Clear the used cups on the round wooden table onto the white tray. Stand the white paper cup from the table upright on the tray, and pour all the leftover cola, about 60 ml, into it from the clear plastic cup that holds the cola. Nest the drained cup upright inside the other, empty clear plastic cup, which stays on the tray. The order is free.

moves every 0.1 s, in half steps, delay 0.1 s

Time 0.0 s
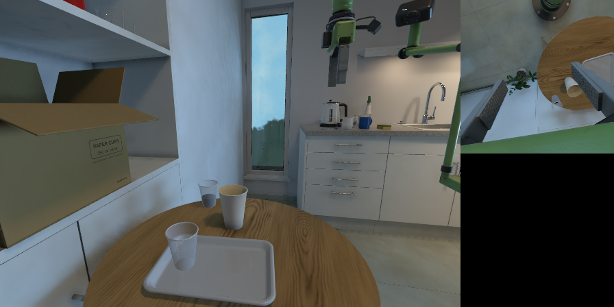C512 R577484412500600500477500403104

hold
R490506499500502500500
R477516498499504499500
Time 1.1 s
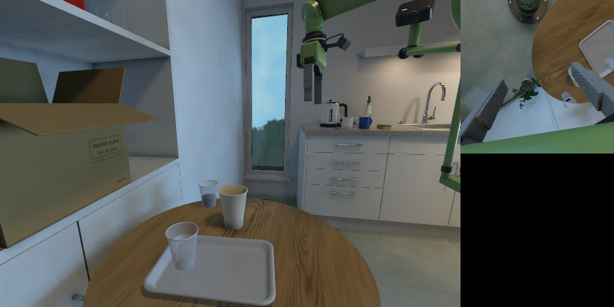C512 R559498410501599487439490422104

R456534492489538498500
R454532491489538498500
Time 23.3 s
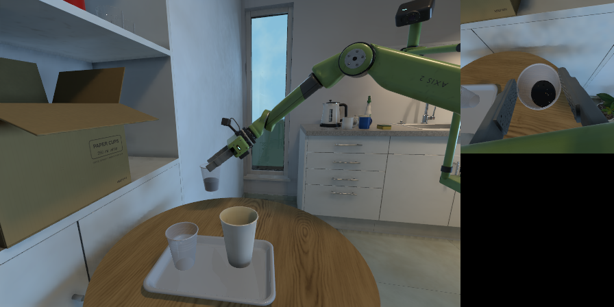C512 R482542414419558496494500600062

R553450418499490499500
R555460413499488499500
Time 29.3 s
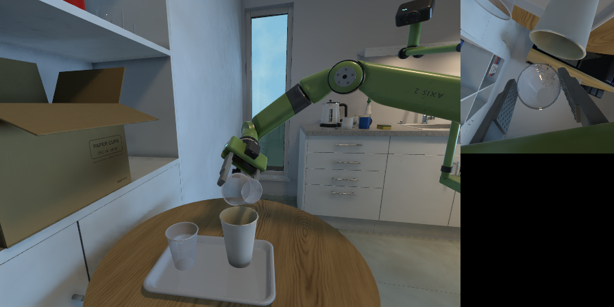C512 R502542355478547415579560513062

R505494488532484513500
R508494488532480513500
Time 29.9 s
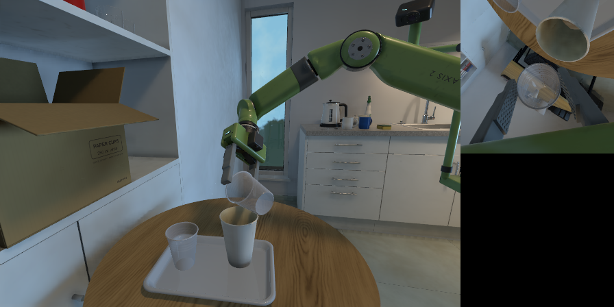C512 R503540351485568428565561545062

R500492494528476517500
R494490497526478519500
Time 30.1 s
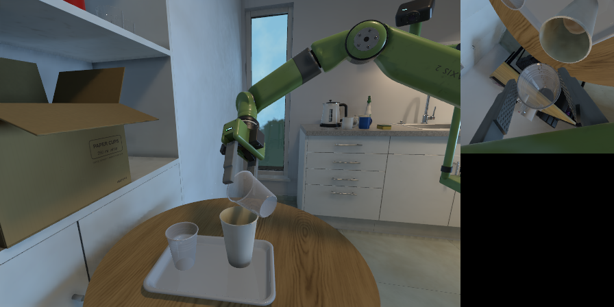C512 R504539351487574434557560556062

R487490499525478520500
R482490499525478520500
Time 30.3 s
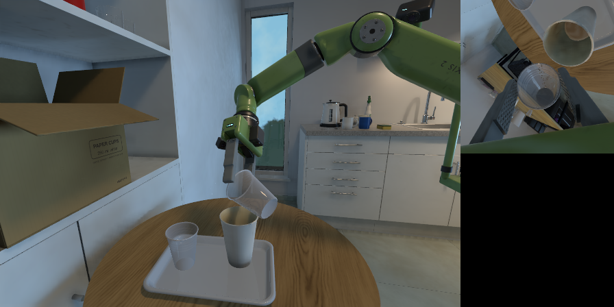C512 R502538351486579440548559565062

R476490500524478522500
R473490500524476524500
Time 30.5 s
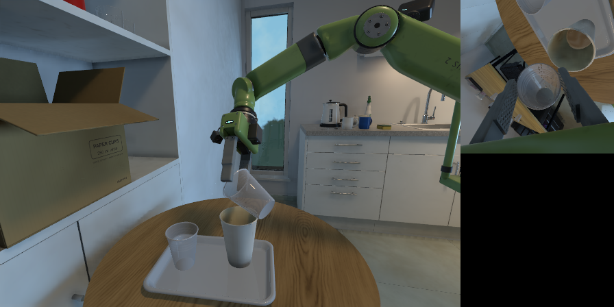C512 R500537351485582445538556574062

R470492503524476524500
R471494506522478526500
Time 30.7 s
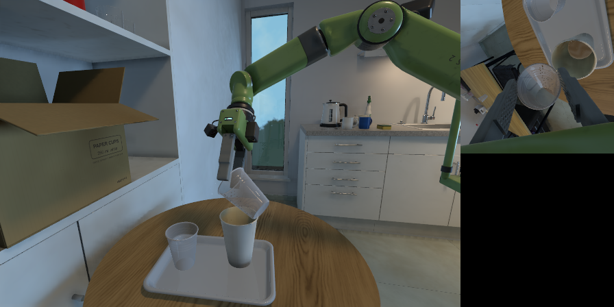C512 R496536351481586452524551583062

R471492506520478526500
R469492504520478526500
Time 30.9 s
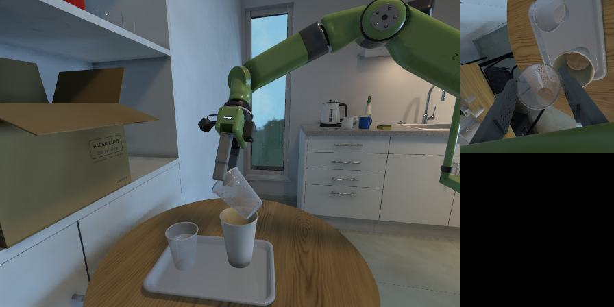C512 R494535352477587457512547587062

R468492503518478527500
R468494503518478527500
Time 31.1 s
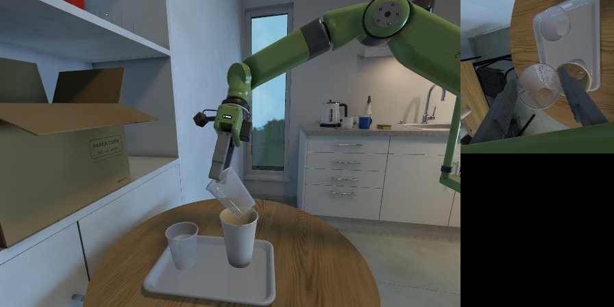C512 R491535352473587459504543590062

R469498504515480525500
R473498503511484521500
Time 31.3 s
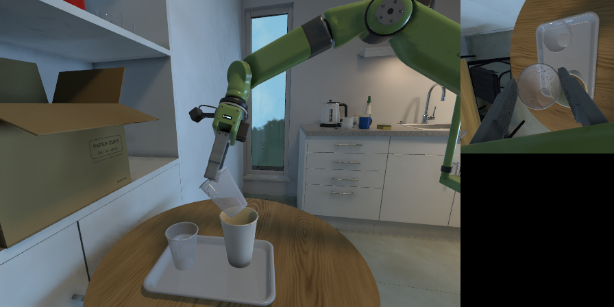C512 R487534352467587462491537593062

R480500501508488515500
R486500501506492511500
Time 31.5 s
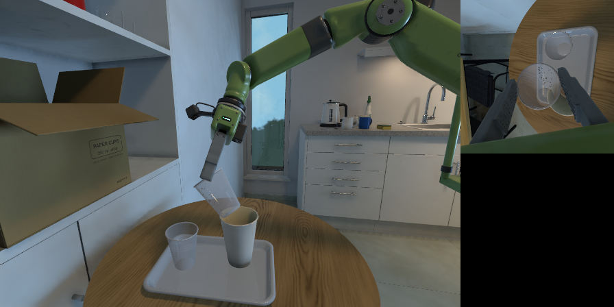C512 R486534352465586463487535593062

hold
R497500500500500503500
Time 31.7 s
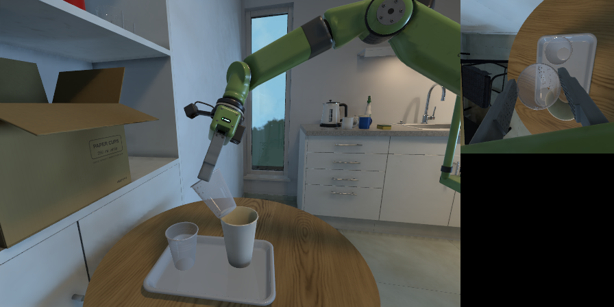C512 R485534352463586464485533593062

hold
R500500500
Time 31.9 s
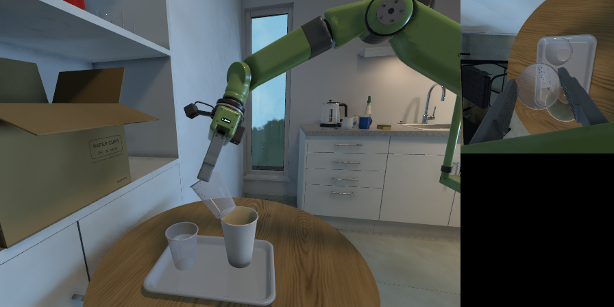C512 R485534352463585464485533593062

hold
R496500502501498501500
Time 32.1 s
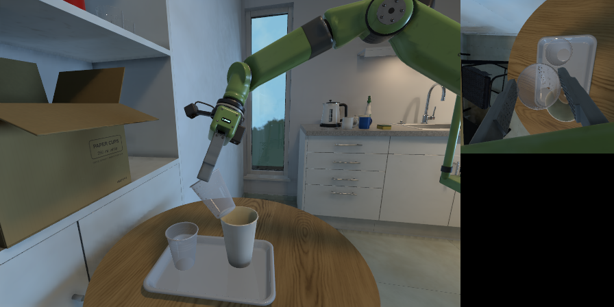C512 R485534352462585464485533593062

R487500502502496504500
R480500501501492511500
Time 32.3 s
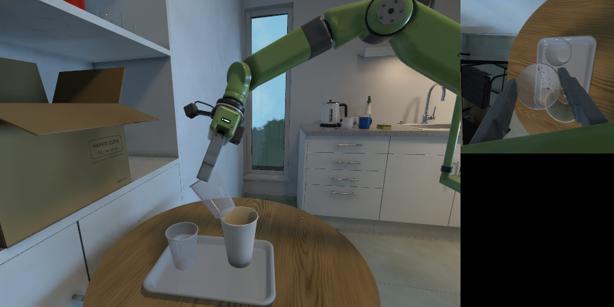C512 R483534352461585463482532593062

R473500500504486520500
R470498500505482527500
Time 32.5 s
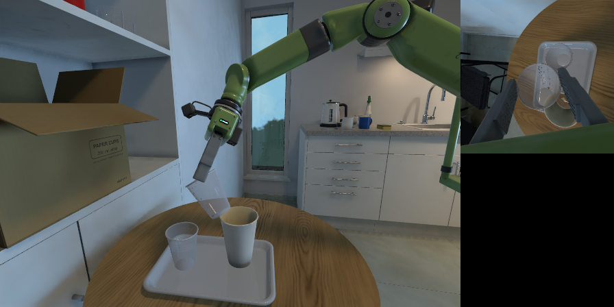C512 R481534352458583463477530592062

R472500501506478529500
R473502503506478532500
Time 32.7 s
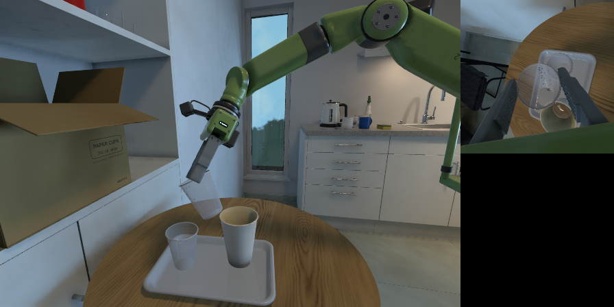C512 R478534352453579461467526591062

R473502503506478532500
R473502500506478532500
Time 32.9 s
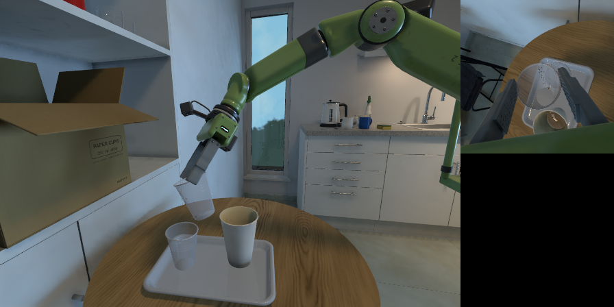C512 R475534353446573458455518588062

R472506498506476532500
R476514500506476532500
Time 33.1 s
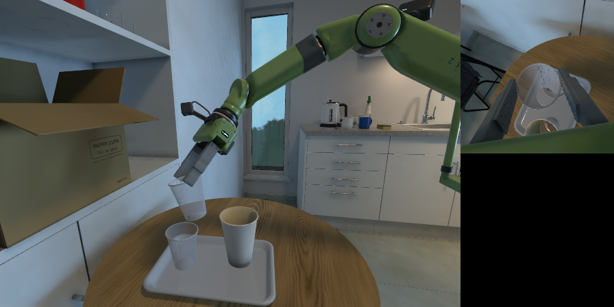C512 R473535352443569455449513585062

R480520501506478532500
R487536502504482525500
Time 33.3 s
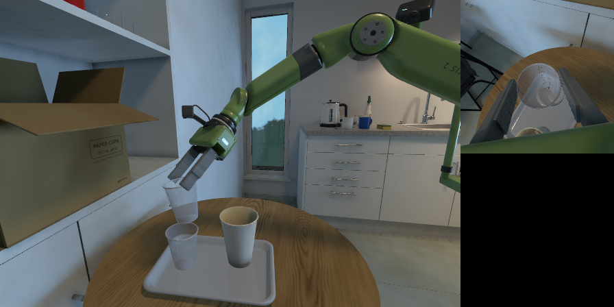C512 R471537353439563452441505581062

R492556500502490515500
R494570500
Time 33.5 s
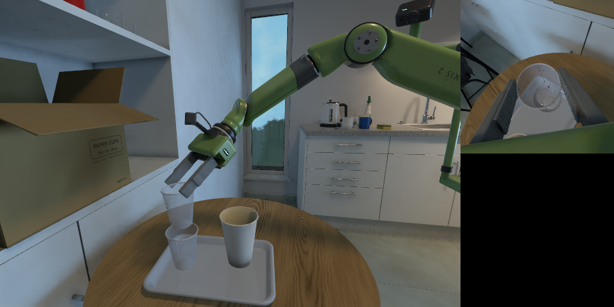C512 R470542353438560450437500578062

R497574500
R499562501
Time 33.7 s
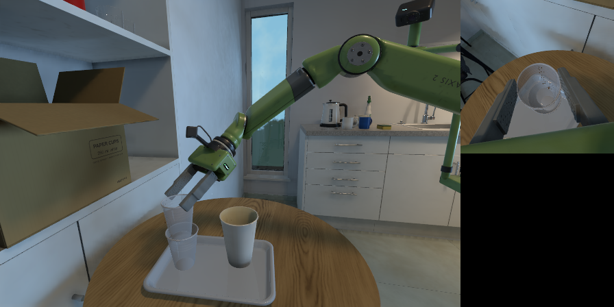C512 R469550353437560450437500578062

R500546500
R501532501500500500500
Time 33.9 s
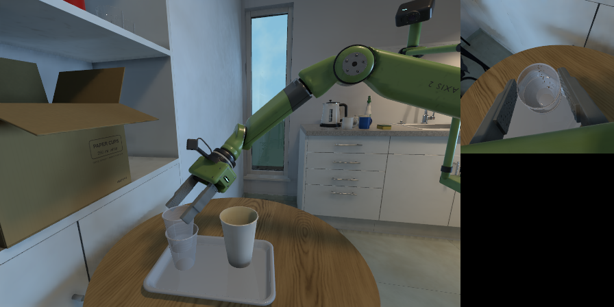C512 R469555353437559450437500578062

R501526501
R501520501
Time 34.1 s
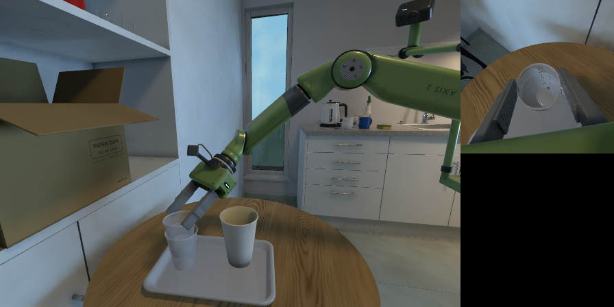C512 R469557353438560449437500578062

R500512500
R500508500
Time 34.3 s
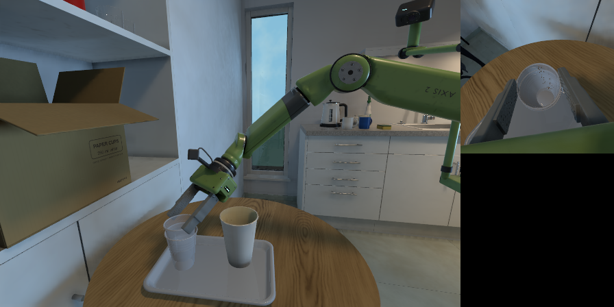C512 R469559353437559450437500578062

hold
hold
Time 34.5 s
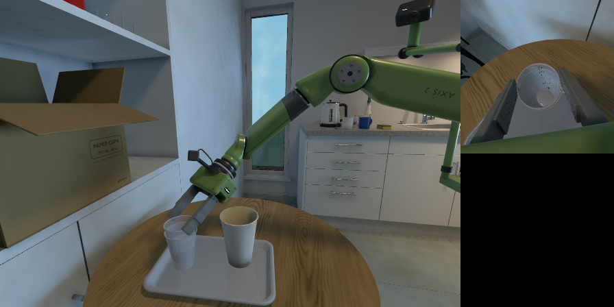C512 R469559353437559450437500578062

hold
R501500499500500500522
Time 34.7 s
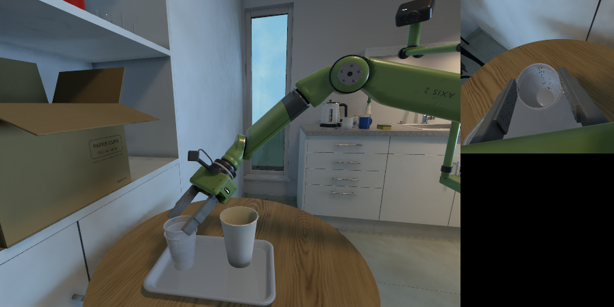C512 R469559353437559450437500578062

hold
R500500500
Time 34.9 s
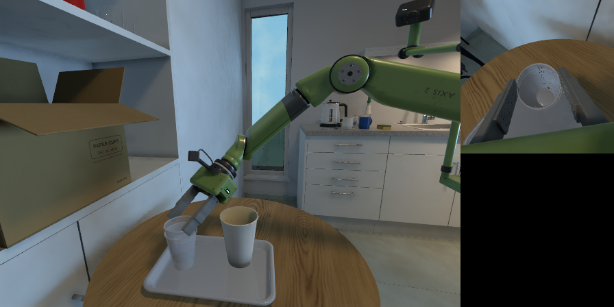C512 R469559353437559449437500578069

hold
hold
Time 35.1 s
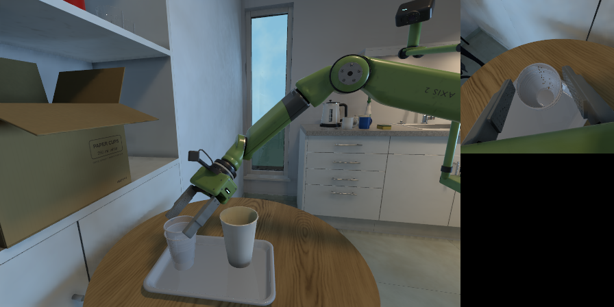C512 R469559353437559450437500578084

hold
R501494501
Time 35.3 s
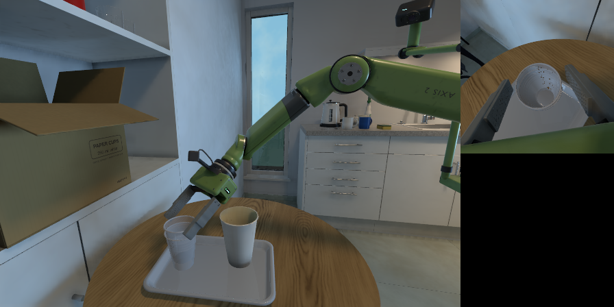C512 R469559353437559450437500578084

R504484501
R512464508500500500506
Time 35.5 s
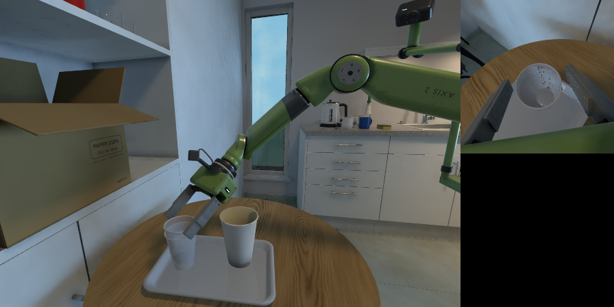C512 R470557353437559449437500578084

R521442516
R528426523500500500519
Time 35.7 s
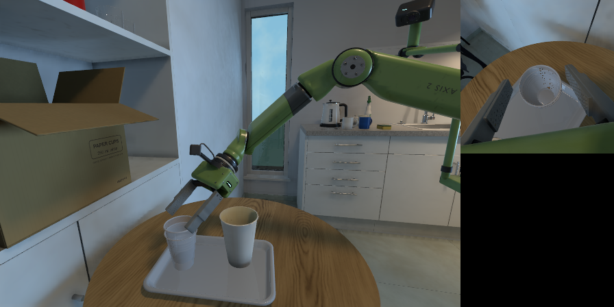C512 R472552354437559450437500578090

R534418525
R537424528
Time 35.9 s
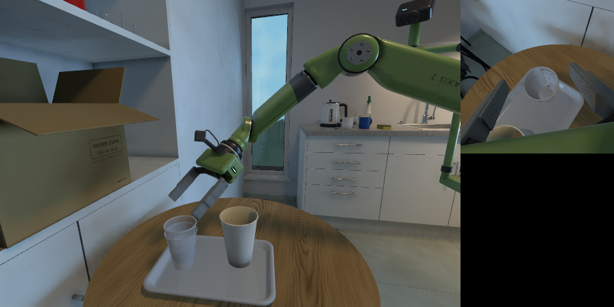C512 R475544357437559450437500578103

R534434528
R526452521
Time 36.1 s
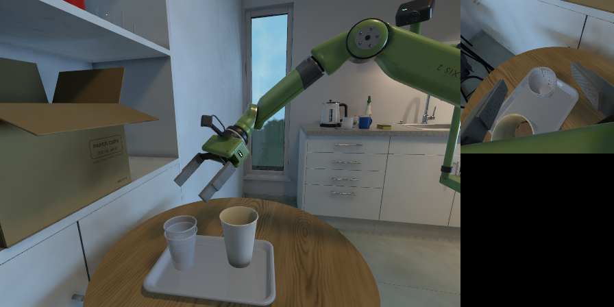C512 R479537360437559450437500578103

R518468513
R510484507
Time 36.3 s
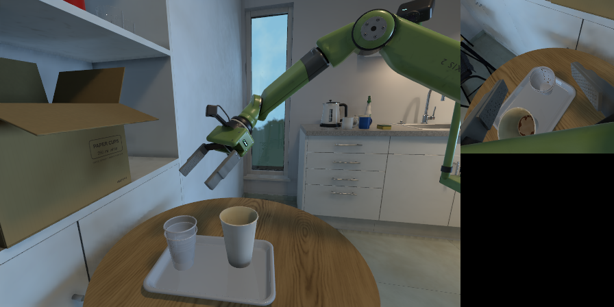C512 R481534361437559450437500578103

hold
hold
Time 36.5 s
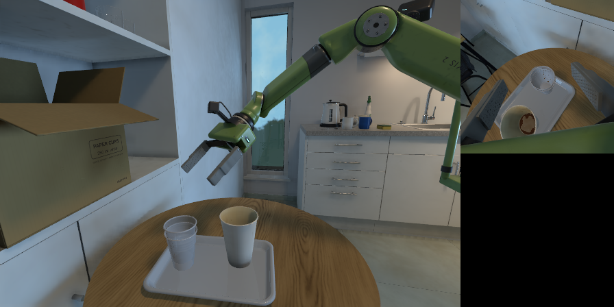C512 R481533362437559450437500578103

hold
R500500500
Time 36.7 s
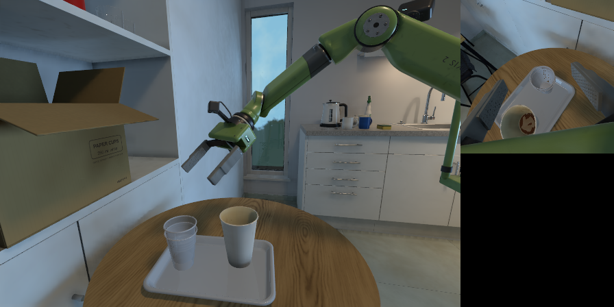C512 R481533362437559450437500578103

hold
hold
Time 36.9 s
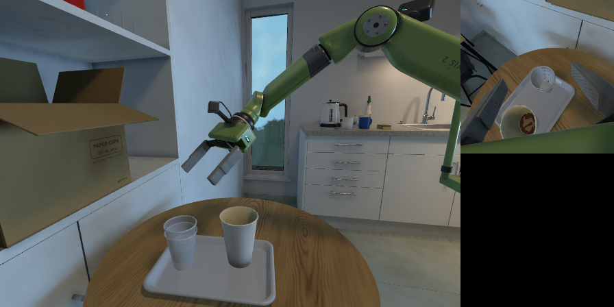C512 R481533362437559449437500578103

hold
hold
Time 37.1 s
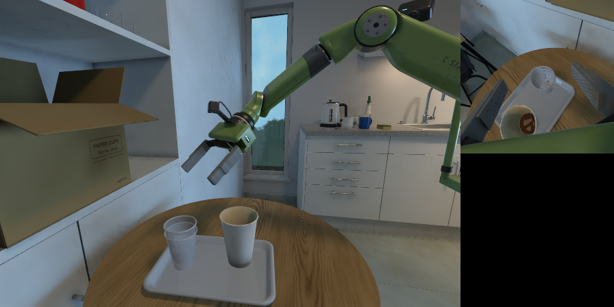C512 R481533362437559449437500578103

hold
hold
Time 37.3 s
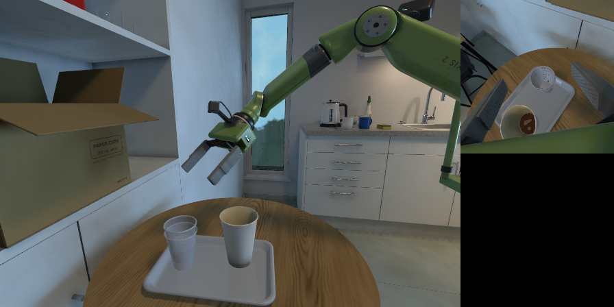C512 R481533362437559449437500578103

hold
hold
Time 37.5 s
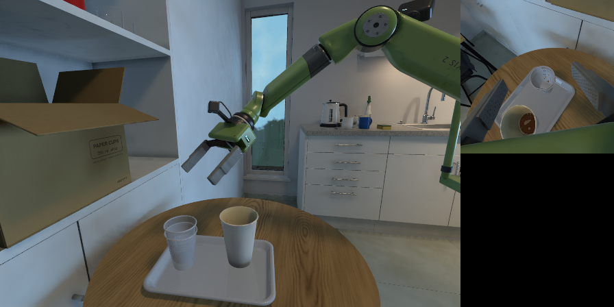C512 R481533362437559449437500578103

hold
hold
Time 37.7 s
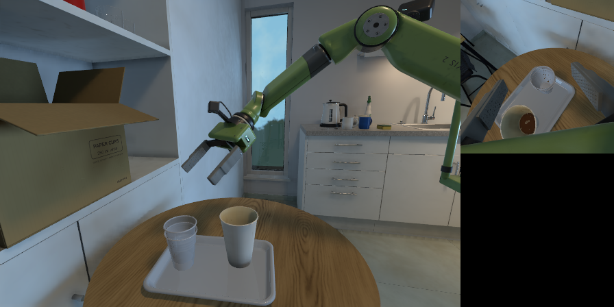C512 R481533362437559449437500578103

hold
hold
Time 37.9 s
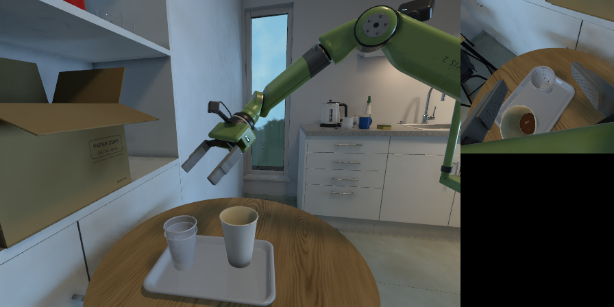C512 R481533362437559450437500578103

done
